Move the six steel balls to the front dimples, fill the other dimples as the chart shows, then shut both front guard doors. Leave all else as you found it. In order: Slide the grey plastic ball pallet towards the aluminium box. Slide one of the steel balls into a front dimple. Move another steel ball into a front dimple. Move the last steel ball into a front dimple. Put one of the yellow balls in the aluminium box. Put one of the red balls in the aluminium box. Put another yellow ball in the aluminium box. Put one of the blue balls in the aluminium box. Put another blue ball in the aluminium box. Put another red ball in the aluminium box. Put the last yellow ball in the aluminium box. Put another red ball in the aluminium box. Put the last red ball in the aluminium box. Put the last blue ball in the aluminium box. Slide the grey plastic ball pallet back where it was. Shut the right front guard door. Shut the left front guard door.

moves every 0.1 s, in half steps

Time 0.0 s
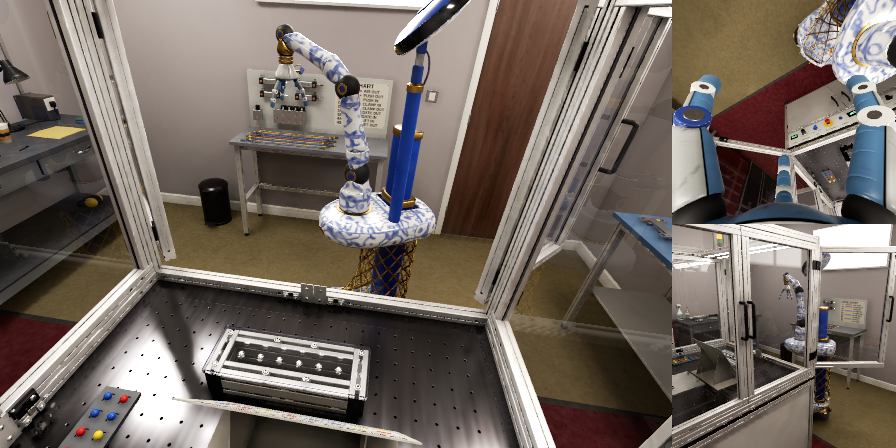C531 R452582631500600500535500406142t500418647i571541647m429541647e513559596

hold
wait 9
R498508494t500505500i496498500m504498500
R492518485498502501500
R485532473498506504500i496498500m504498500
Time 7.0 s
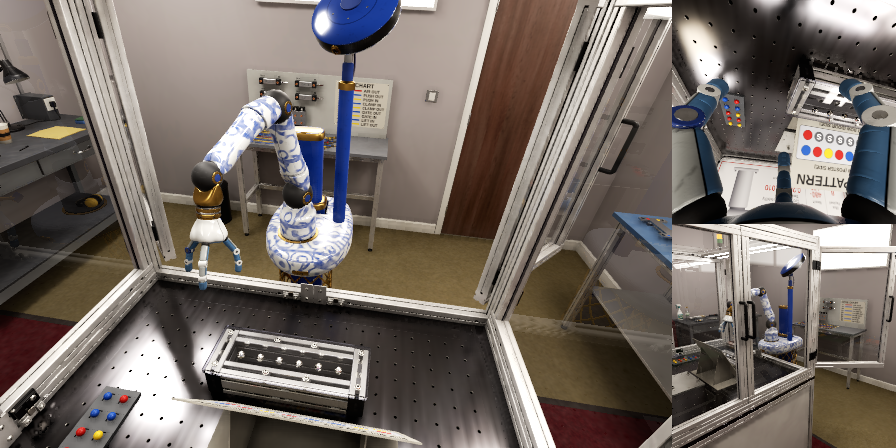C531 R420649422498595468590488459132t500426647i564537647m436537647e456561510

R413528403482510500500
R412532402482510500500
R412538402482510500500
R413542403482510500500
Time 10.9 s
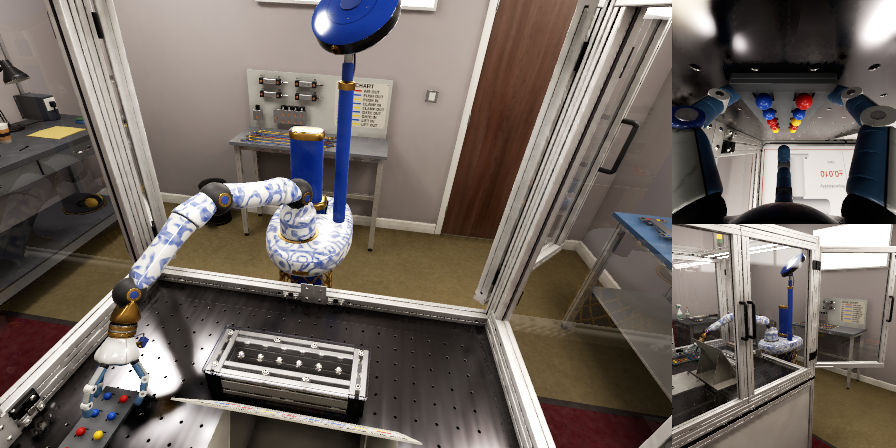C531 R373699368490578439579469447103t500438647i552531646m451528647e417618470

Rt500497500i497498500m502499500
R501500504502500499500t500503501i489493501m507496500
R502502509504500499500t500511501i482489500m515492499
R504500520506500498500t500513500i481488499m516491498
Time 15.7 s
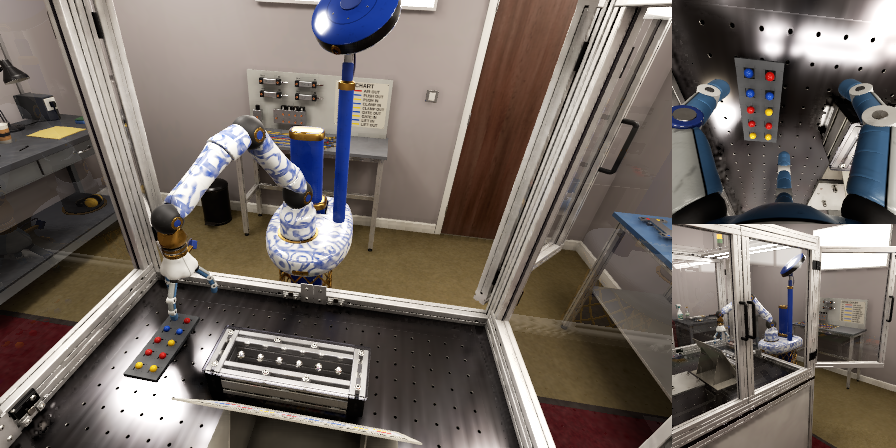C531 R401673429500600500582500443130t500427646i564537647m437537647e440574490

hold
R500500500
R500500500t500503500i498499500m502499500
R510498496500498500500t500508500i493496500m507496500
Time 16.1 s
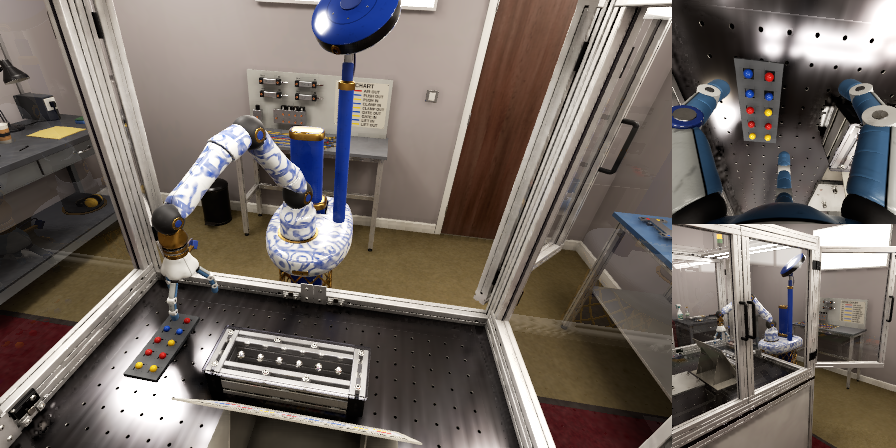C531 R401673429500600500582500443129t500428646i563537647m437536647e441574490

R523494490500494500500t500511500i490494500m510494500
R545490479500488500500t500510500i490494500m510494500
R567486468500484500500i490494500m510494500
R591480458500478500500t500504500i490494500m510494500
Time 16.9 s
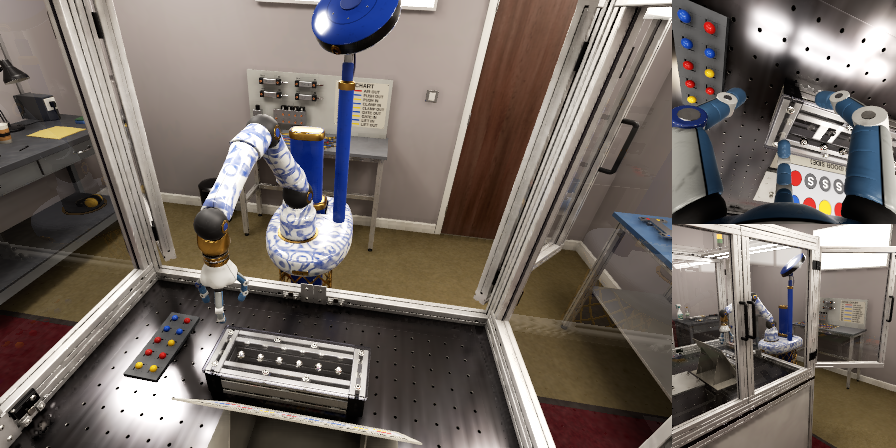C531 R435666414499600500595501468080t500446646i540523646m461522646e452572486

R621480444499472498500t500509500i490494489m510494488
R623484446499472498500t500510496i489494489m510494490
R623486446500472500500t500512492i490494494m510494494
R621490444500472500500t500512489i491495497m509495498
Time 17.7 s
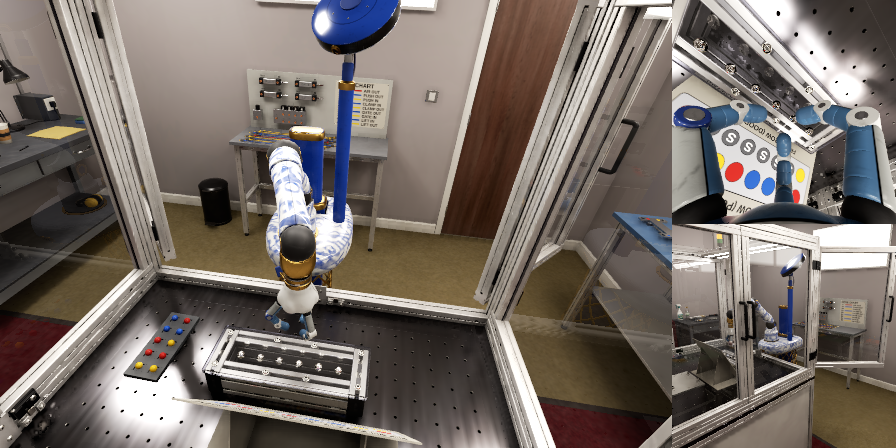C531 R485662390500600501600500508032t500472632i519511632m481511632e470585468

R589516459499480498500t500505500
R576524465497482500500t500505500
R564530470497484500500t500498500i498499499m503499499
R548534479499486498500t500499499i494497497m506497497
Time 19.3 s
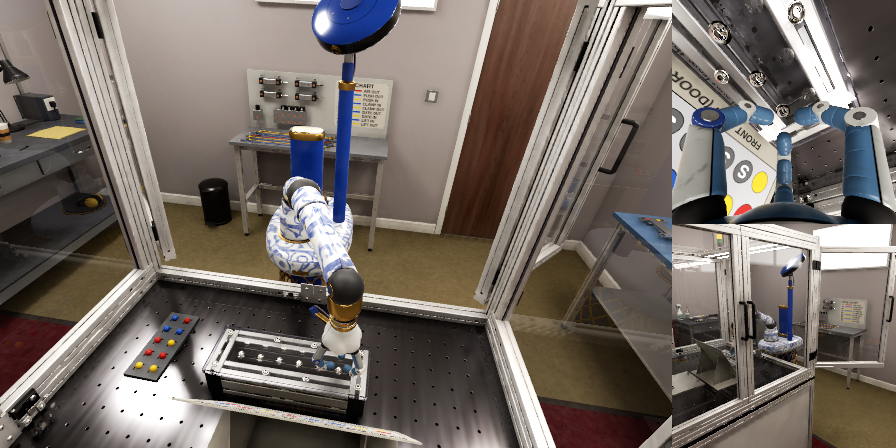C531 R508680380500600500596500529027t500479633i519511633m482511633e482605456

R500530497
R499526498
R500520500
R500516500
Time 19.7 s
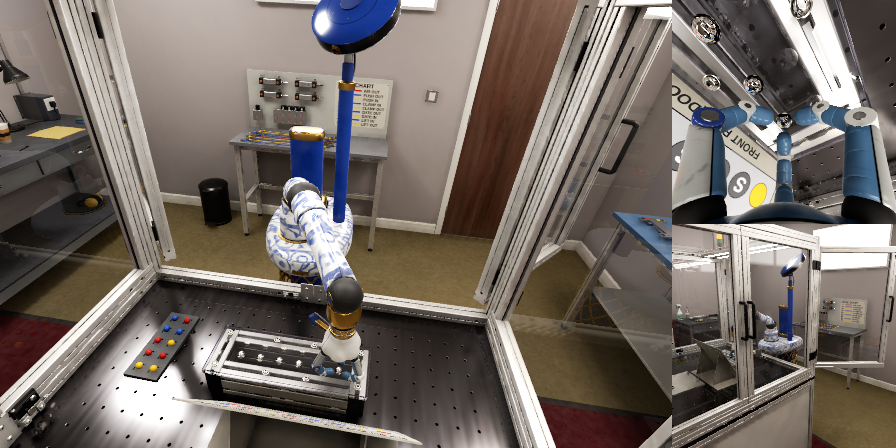C531 R508685379500600500596500529027t500479633i519511633m482511633e482607455

R500512500
hold
R500508500t500499500
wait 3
Rt500504501i496498501m504498501
hold
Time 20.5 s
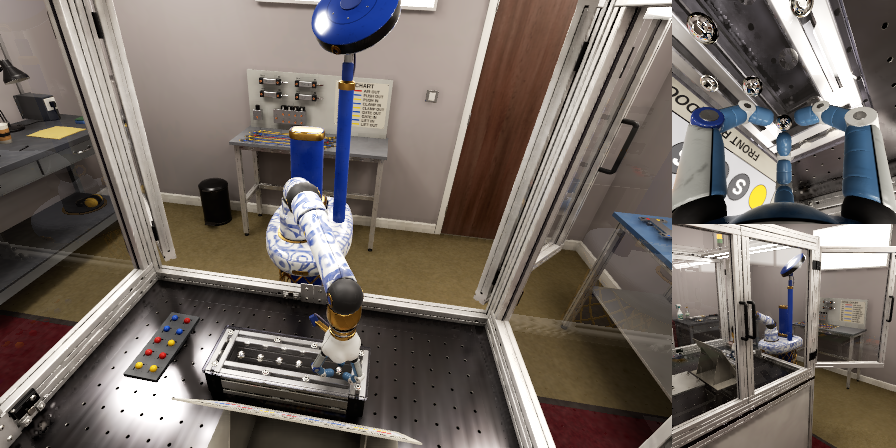C531 R508686379500600500596500529025t500479632i518510632m482510632e482608455

Rt500504501
Rt500503501i496498501m504498501
Rt500503500i496498500m504498500
Rt500498500i501500500m504498500
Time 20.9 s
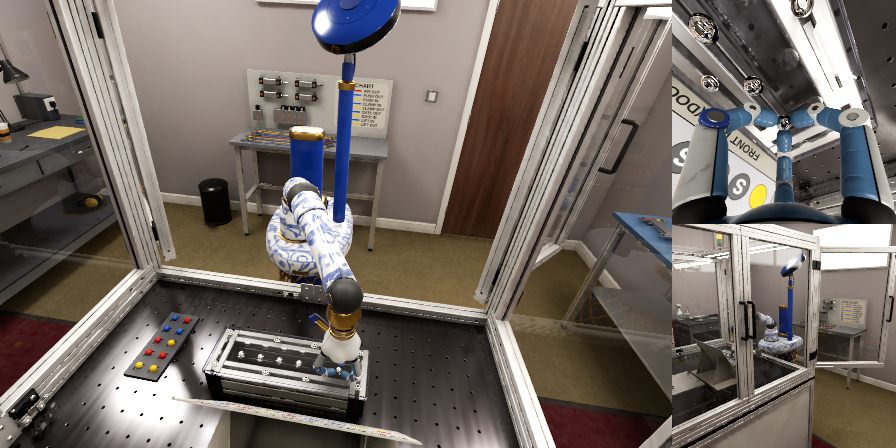C531 R508686379500600500596500529015t500484632i514508632m487508632e482607455

Rm504497500
Rt500501500i498499500m501499500
Rt500504499i495498498m502499498
Rt500506498i492496497m504498497
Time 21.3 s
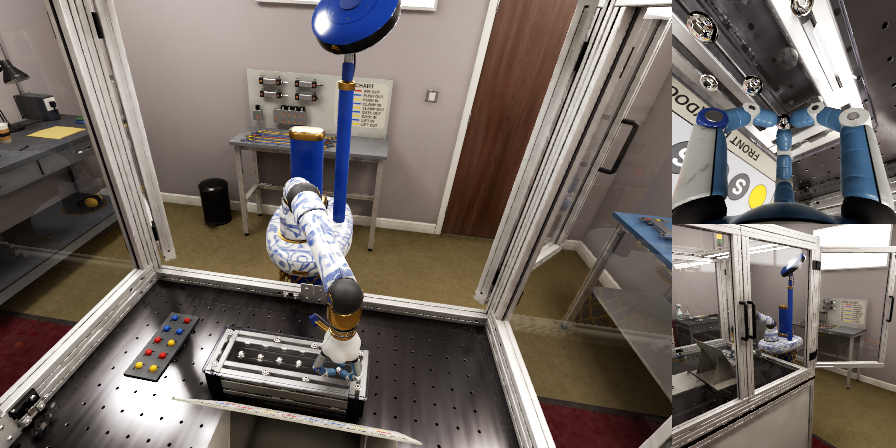C531 R508686379500600500596500529014t500484632i514508632m489506632e483608455

R500502503i492496496m505497496
R500492503
R503482513
R506474532
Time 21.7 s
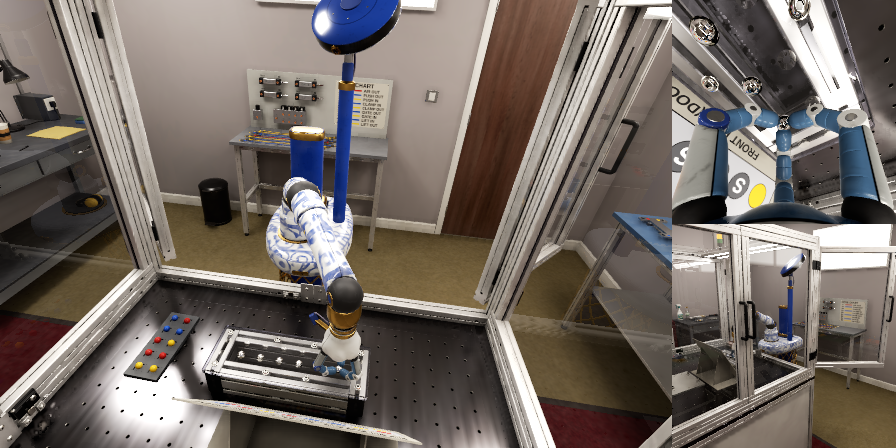C531 R508685380500600500596500529013t500484632i513508632m489506631e482606456

R508482543
R506504540
R505518527i495495496
R503518513
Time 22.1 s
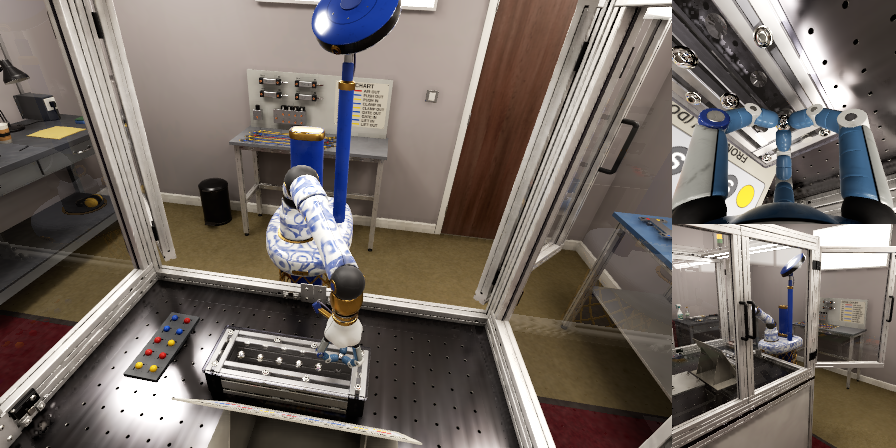C531 R509685388500600500596500529013t500484632i513508632m489506631e481597460

R501510504
hold
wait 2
Rt500502499i497498498m503499499
Rt500501500i499500500m501500500
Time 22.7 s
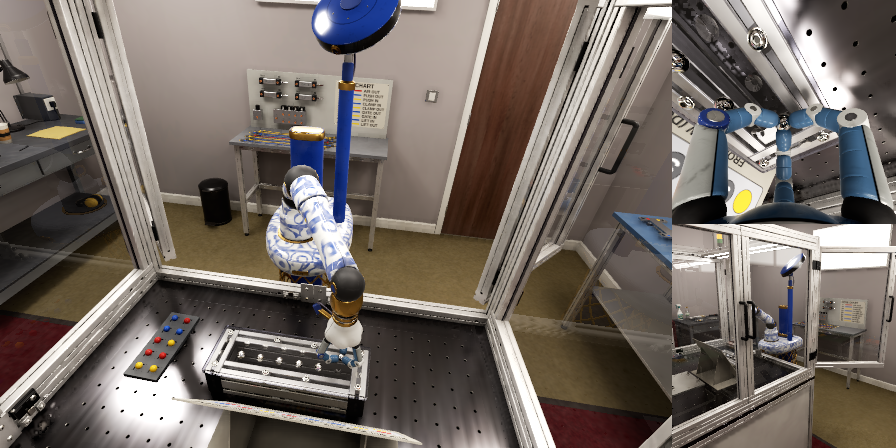C531 R510686389500600500596500529013t500484632i513508632m489506631e481597460

Rt500499500i501500500m499500500
Rt500498500i501501500m498501500
Rt500497500i502501500m498501500
Rt500497500i502501500m497502500
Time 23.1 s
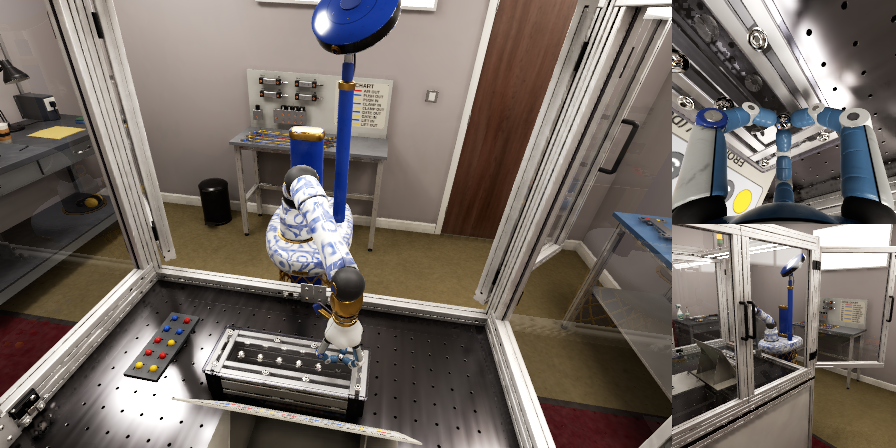C531 R510686389500600500596500529017t500482632i515509632m488507632e481597460

Rt500496500i504502500m497502500
Rt500496500i502501500
hold
Rt500499500
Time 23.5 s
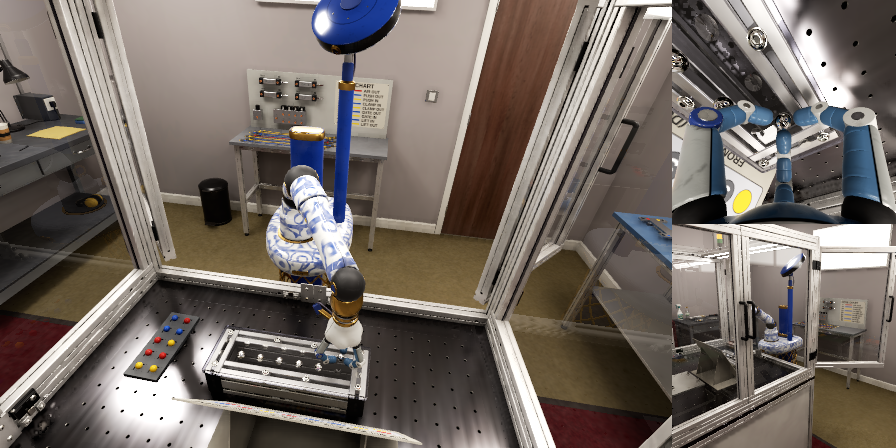C531 R510686389500600500596500529024t500478632i517510632m485509632e481597460

R499494498t500501500
R496484498
R483474493i501500500m498501500
R464470483m497502500
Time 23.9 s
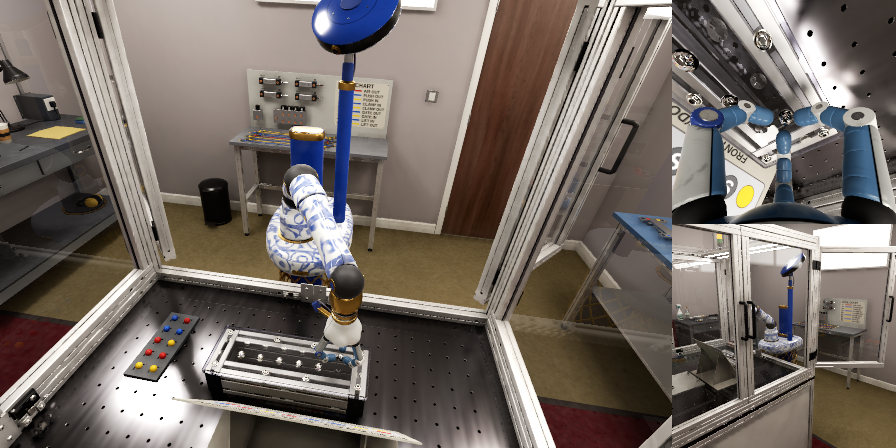C531 R508683388500600500596500529024t500478632i517510632m484509632e480597460

R451480474m497502501
R445496471
R454514474
R467526484i500501500
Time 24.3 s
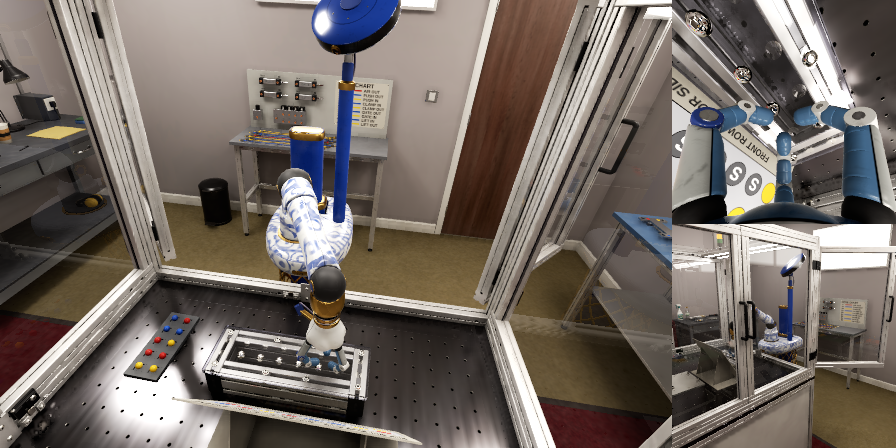C531 R498682382501600500596499529026t500479632i518510632m482510632e476600458

R482526492
R492520497
R497510500
R500504500
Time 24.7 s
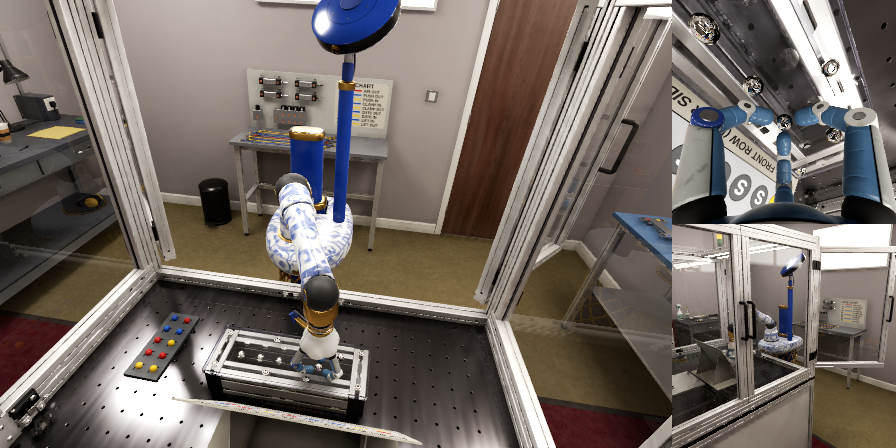C531 R496686381500600500596500529026t500479632i518511632m482511632e475602457

hold
hold
Rt500505500i496497500m504498500
hold
Rm504498500
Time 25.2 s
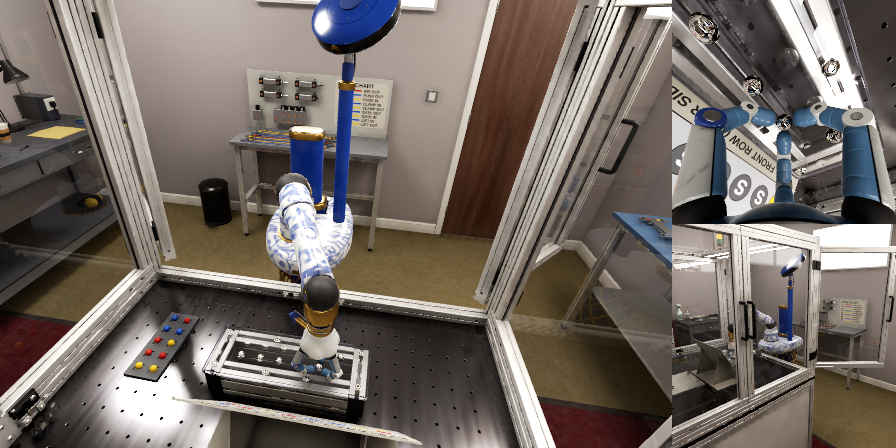C531 R496686381500600500596500529020t500482632i516509632m484509632e475602457

Rt500503500i496498500m504498500
Rt500498500i500500501m504498500
Ri501500500m504498500
Rm504498500
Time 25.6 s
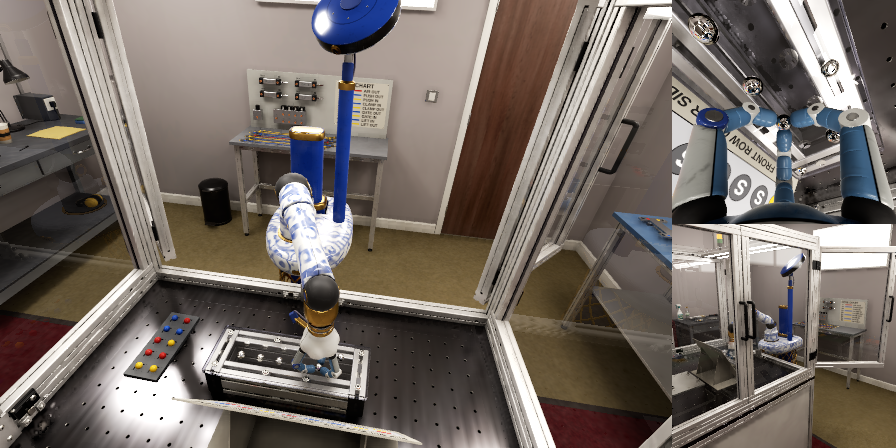C531 R496686381500600500596500529016t500482632i514508632m488507632e475602457

Rm504498500
Rt500502500i497499499m501499499
Rt500504498i494497497m503498497
Rt500506497i492496495m505497495
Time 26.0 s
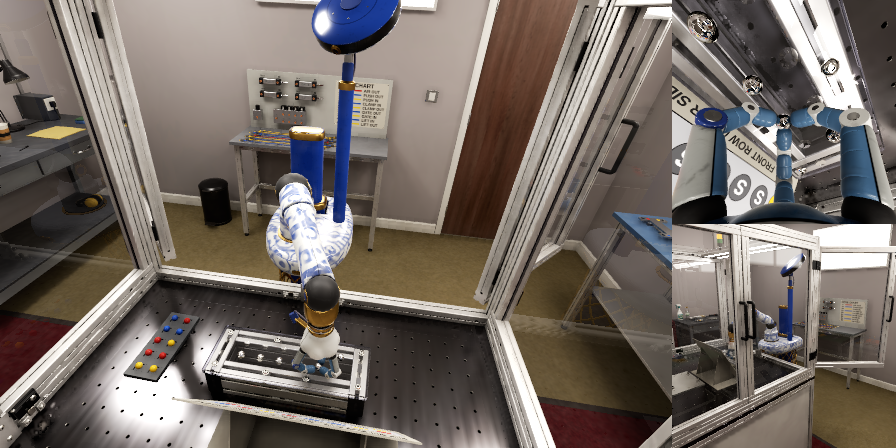C531 R496686381500600500596500529014t500483632i514508632m490506632e475602457

Rt500504498i494497497m505497497
R500496500t500502499i496497498m503498498
R498490501
R501482507
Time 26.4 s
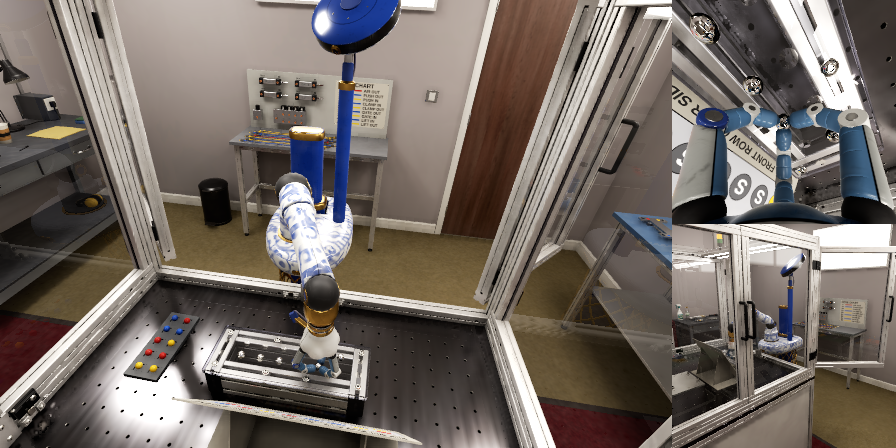C531 R496685381500600500596500529013t500483632i513508632m490505631e475601457

R504476520
R506480532
R506492540
R505506536
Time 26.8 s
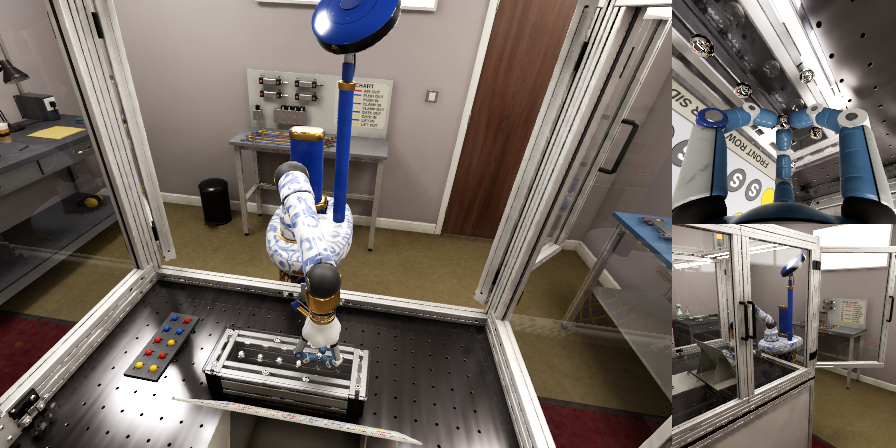C531 R496682387500600500596500529013t500483632i513508632m490505631e474594461

R505516524
R503520513
R501514504
R500508503
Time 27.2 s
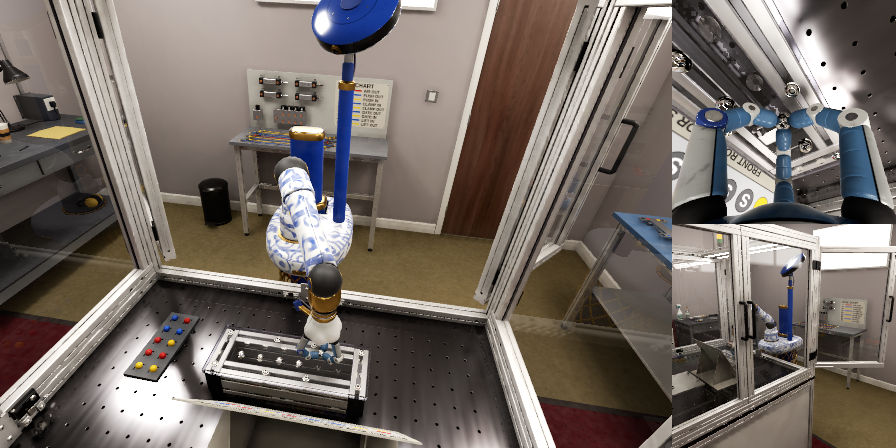C531 R497685391500600500596500529013t500483632i513508632m490505631e474593462

R500502500
hold
Rm504500498
hold
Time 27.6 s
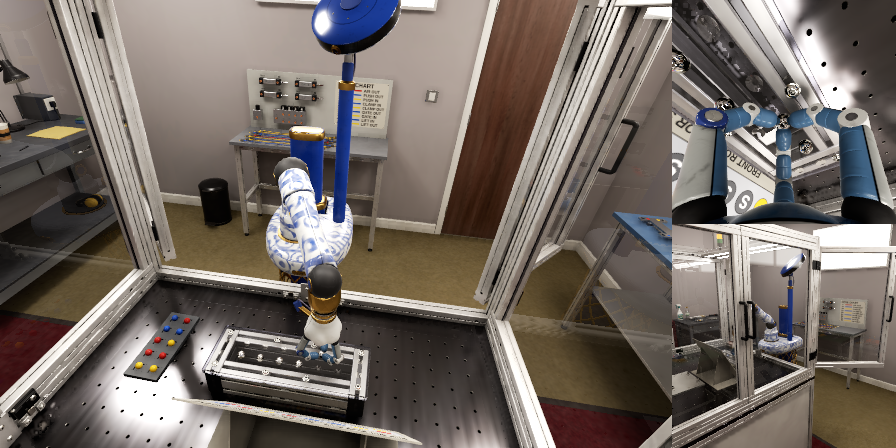C531 R497686391500600500596500529013t500483632i513508632m490505631e474593462

Rt500501499i498499499m502500499
Rt500499500i499500500m500499500
Ri501500500m499500500
Rt500498500i502501500m498500500
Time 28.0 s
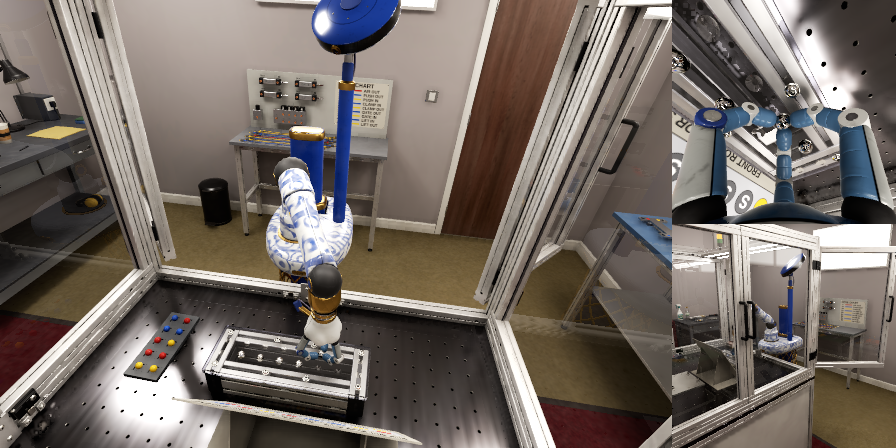C531 R497686391500600500596500529015t500482632i514508632m489506632e474593462

Rt500498500m497501500
Rt500497500i503502500m497501500
Rm497502500
Rt500499500m497502500
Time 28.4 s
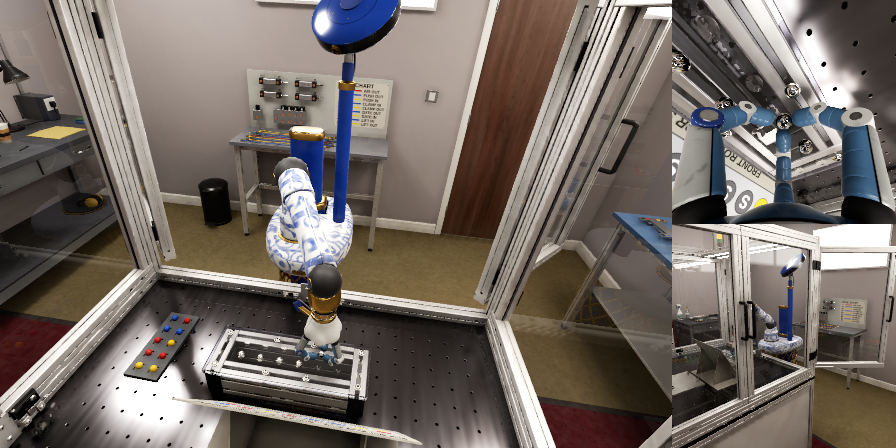C531 R497686391500600500596500529021t500479632i517510632m486507632e474593462

Ri502501500m495503500
Rm496503501
R500494500
R497484500t500500501
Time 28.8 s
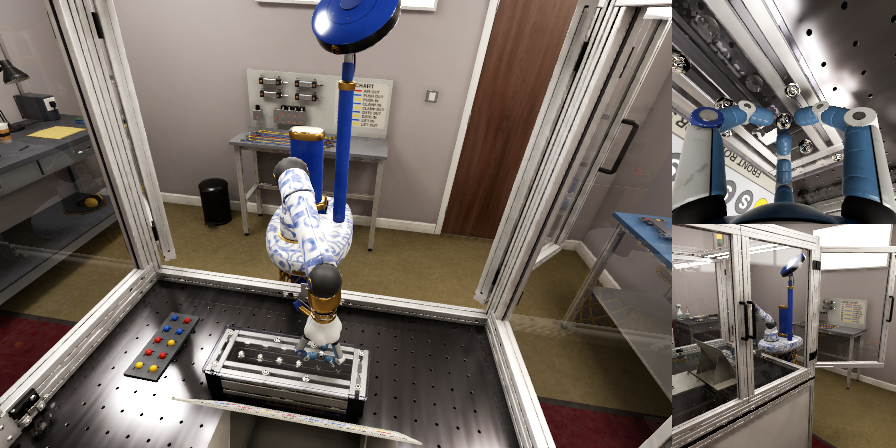C531 R497685391500600500596500529026t500479632i518511632m482510632e474593462

R485474492
R466470482500498500500
R451480474500496500500
R445496471500496500500
